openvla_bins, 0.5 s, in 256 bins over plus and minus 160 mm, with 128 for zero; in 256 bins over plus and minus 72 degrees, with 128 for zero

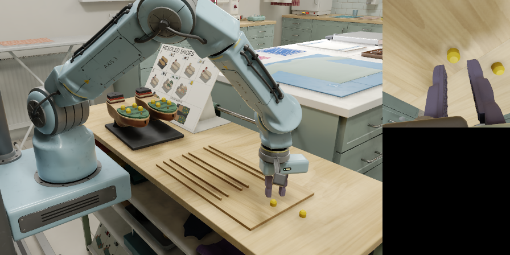R 189 151 831, 1 93 37, 99 -5 11, 22. Base. Camera 1258, -1 -93 -37

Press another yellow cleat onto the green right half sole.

128 141 133 128 128 128 78 128 128 128
